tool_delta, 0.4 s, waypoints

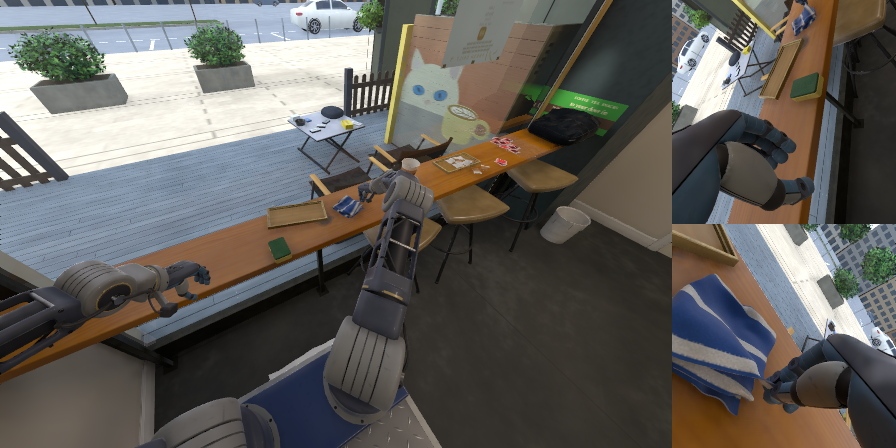R 125 678 821, -3 99 13, -60 -12 79, 0, tips 11 36 105, 18 39 105, 3 39 106, -10 38 102. L -344 516 277, 0 100 0, -23 0 -97, 28, tips 12 -19 104, 18 -60 105, 3 -59 105, -10 -60 102. Head -28 46. Camera 713, 0 72 70, 100 0 0

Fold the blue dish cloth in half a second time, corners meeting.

R501498499474505495500t502514495i499493498m501496498r500501500 L500500500500500500501t500500500m500499500
